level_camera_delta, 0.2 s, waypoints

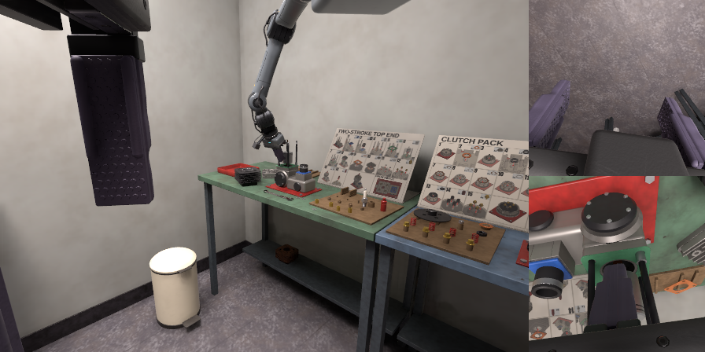R 73 253 1280, 35 87 35, -71 0 71, 0. L -71 41 95, 0 100 0, -11 0 99, 94. Base. Camera 403, 0 25 97, 100 1 0

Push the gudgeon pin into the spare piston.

R506500506 L500500500 B500500500
